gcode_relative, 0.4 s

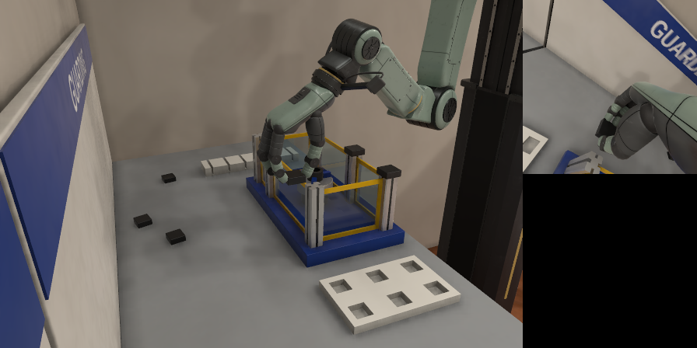R 523 183 214, 2 0 -100, 100 5 2, 31, tips 19 31 148, 27 80 150, 5 81 149, -16 75 145. Base. Camera 742 873 532, -20 -89 -41, -97 23 -4

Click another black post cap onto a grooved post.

G91 G1 X-44.6 Y-11.0 Z-16.3 A0.1 B-0.1 C1.6 S16.4
M100 (thumb) -0.9 0.4 -0.5
